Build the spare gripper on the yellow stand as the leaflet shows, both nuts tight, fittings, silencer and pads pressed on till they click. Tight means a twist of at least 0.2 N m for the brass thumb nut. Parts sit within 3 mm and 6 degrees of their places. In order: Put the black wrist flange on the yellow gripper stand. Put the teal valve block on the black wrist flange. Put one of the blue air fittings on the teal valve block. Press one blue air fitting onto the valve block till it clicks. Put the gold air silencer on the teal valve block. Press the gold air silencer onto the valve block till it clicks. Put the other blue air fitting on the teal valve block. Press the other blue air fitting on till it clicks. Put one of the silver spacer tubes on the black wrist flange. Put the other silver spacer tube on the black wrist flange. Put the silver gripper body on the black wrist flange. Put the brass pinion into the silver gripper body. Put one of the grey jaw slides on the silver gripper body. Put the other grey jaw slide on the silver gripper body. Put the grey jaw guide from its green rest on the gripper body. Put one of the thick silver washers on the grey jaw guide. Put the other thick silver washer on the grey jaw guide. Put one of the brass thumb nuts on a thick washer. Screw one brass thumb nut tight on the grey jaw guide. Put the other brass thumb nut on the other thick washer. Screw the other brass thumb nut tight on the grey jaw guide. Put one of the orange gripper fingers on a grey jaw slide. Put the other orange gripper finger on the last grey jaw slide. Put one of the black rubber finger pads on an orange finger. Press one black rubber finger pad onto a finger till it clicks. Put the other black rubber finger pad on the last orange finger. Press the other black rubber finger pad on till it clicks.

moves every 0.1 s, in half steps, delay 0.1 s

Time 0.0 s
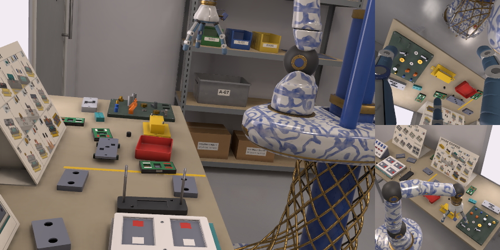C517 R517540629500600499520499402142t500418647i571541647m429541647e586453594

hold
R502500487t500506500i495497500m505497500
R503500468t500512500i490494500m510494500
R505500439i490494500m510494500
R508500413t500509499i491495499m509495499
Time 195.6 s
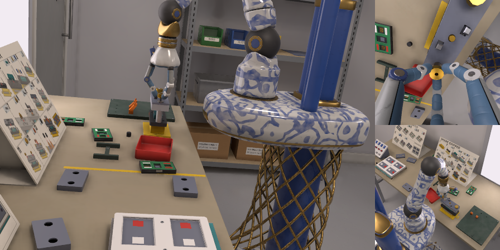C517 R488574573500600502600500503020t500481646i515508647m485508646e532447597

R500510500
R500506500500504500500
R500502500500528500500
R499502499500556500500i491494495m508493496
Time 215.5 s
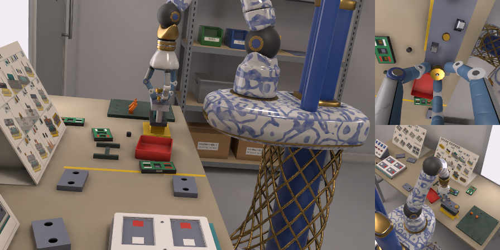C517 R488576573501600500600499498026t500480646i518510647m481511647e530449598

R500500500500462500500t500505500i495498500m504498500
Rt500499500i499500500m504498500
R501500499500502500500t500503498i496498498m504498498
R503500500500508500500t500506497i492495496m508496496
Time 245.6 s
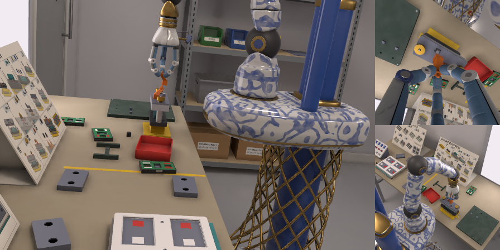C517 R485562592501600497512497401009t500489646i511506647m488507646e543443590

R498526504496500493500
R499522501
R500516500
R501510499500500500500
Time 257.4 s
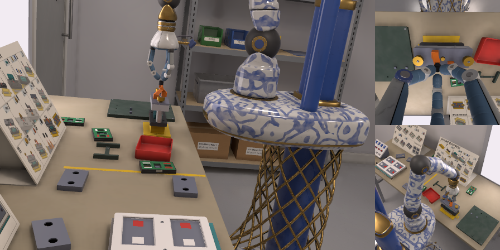C517 R485563592501600499462500408005t500490646i510506646m491505647e543443589

Rt500504500i496498500m505498500
Rt500504501m504498500
Rt500504500i496498500
R500502500t500502499i498499499m503498498
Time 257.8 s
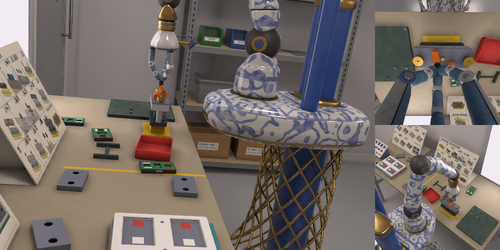C517 R485563592501600499462500408000t500493648i508505647m493504648e543443589

R500506500t500505497i494496497m507495496
R501510499m508495496
R503512500t500505498
R507514502500500500500i494497497
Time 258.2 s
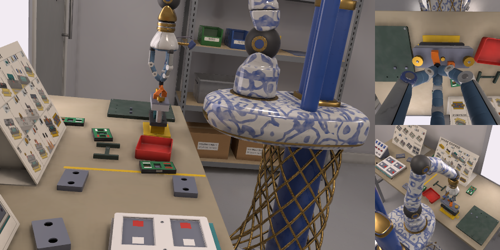C517 R485564592501600499462500408000t500493647i507504647m493504648e542443589

R507516502t500507497i491495495m510494494
R507516502
hold
hold
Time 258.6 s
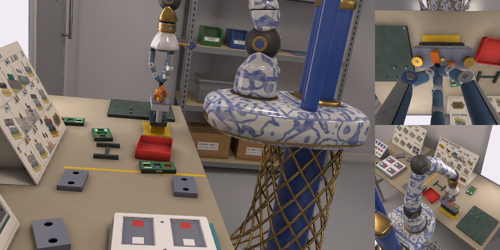C517 R485564592500600499462499408000t500494647i507505647m493505648e542443589

hold
R504510502
R501504501
R500500500
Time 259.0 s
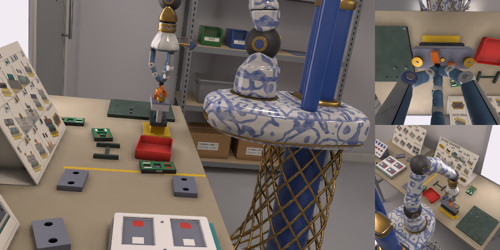C517 R485564592501600499462500408000t500494647i507505647m493505648e542443589

R500498500
Rt500501498i496497497m505496496
Rt500493499i504502499m496501498
Rt500488500i509505500m490505499
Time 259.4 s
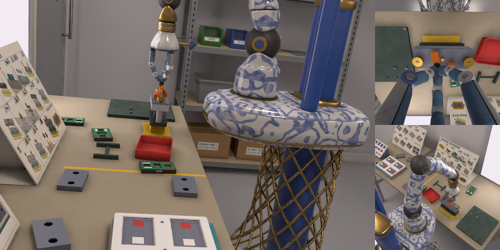C517 R485564592501600499462500408002t500490646i508505646m493504646e542443589

Rt500489500i510506500m490506500
hold
Rt500497500
hold
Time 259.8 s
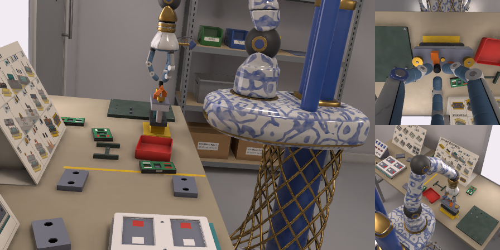C517 R485564592501600499462500408023t500481646i517510646m484510647e542443589

hold
R497506500
R497512500
R496516498
R496514498
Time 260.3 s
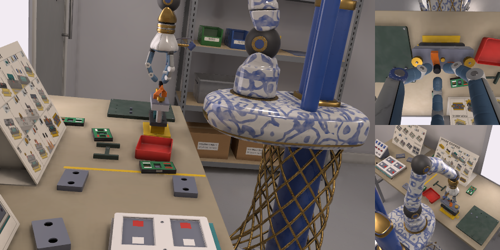C517 R485566592501600499462500408023t500481646i517510646m483510647e540444590

hold
R500502500
Rt500502500i498499500m503498500
Rt500505500i496498500m504497500
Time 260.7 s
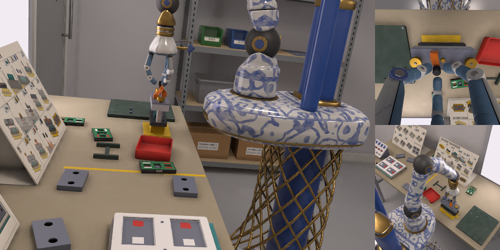C517 R485567591501600499462500408023t500481646i517510646m483510647e539444590

Rm504497500
Rt500505500i496498500m505497500
Rt500505500i496498500m505498500
Rt500505500i496498500m505497500
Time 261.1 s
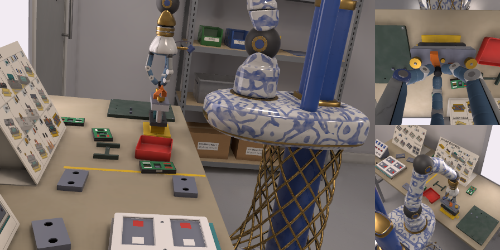C517 R485567591501600499462500408013t500486647i513508647m488507647e539444590

Rt500501499i498499499m503498498
Rt500504497i494496496m507496495
hold
R501500501i495497497m506497497
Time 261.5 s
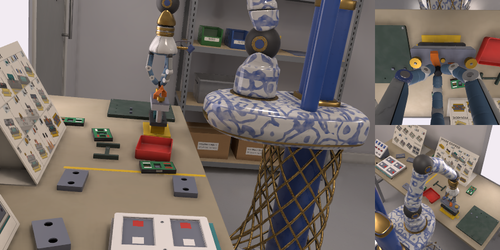C517 R485567591501600499462500408011t500487646i513507646m489506646e539444590

R503500500
R504502502t500503499i497498499m504498499
R504502502t500502499i497499499m503498499
R503500500t500501500i499499500m501499500
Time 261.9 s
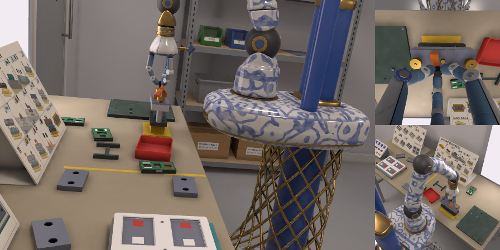C517 R485567592501600499462500408011t500487646i513508646m489507647e539444590

Rt500499500i501500500m500500499
Rt500498500m499500500
Rt500498500i502501500m498501500
Rt500497500i502501500m498501500
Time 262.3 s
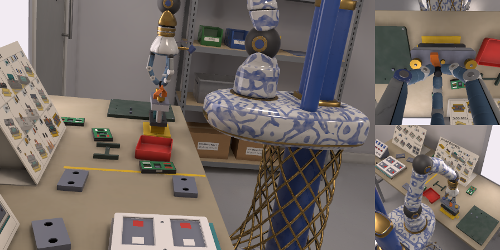C517 R486567592501600499462500408014t500485646i514508646m487507647e540444590

Rt500496500i503502500m497502500
R500500500t500497500i502501500
Rm497502500
Rt500499500
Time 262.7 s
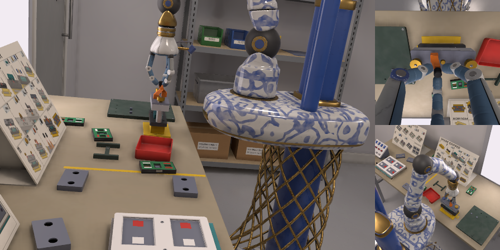C517 R486568592501600499462500408021t500482647i516509646m485509647e539444590

hold
hold
hold
R500482500
R502464496
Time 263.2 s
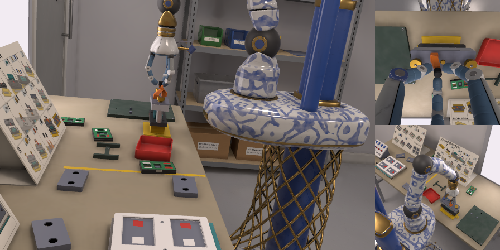C517 R485566592501600499462500408022t500481646i516509647m483510647e541444590

R509458468500504500500
R518462439500508500500
R522476416500510500500
R525492405500512500500
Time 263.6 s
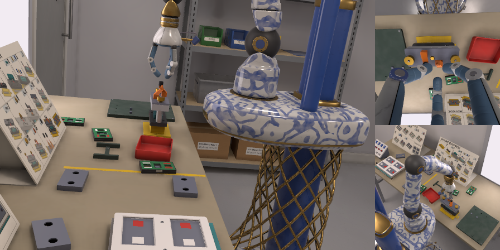C517 R489558580500600500457500410022t500481646i516509647m483510647e550442585

R527500401499512499500
R526500399499510499500
R526500399497510500500
R527502401497512500500
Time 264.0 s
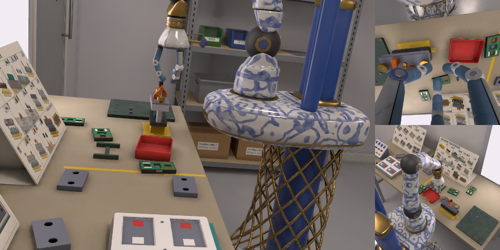C517 R495558555500600501448501414022t500481646i516509647m483510647e551442581

R528502400499512499500
R527500398499512499500
R526500399497512500500
R526500399497512500500
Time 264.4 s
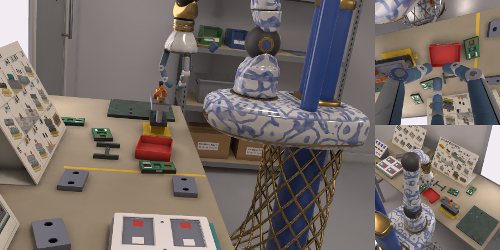C517 R501558536501600501441501419022t500481646i516509647m483510647e546443578

R527500398497512500500
R527502398497512500500
R527502398497512500500
R526500399497510500500
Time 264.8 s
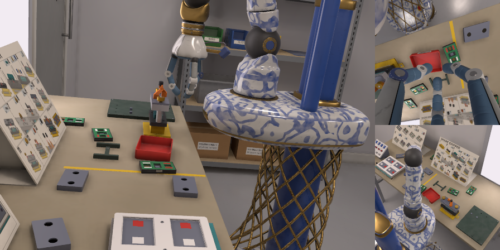C517 R507558511501600501434501425022t500481646i516509647m483510647e538446570

R524500401497510500500
R527500401499512499500
R527500401499512499500
R526500399499512501500
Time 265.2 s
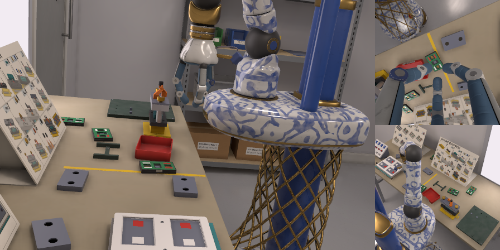C517 R513558492501600501428502431022t500481646i516509647m483510647e531452558

R527500401499512501500e479536438
R527502401497512500500
R525502402497510500500
R527504404499508501500
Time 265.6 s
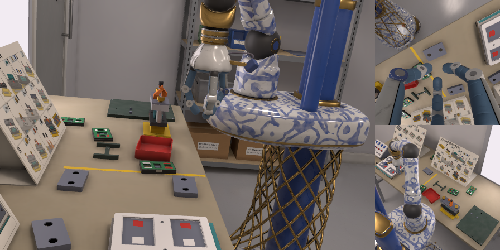C517 R518558470501600501422502437022t500481646i516509647m483510647e527461542

R527508404499508501500
R524512409497506500500
R517512429
R511510455
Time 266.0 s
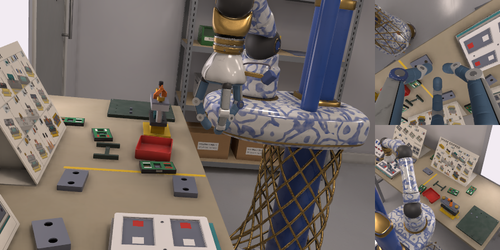C517 R524561451501600502420502441022t500481646i516509647m483510647e529472528

R505504479
R502500493
hold
hold
R499500501
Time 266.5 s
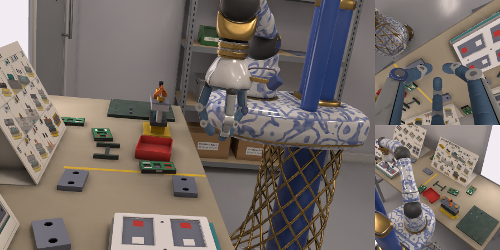C517 R525561448501600501420501440022t500481646i516509647m483510647e530474525

B501503500
B503510500
B504517500
B505523500
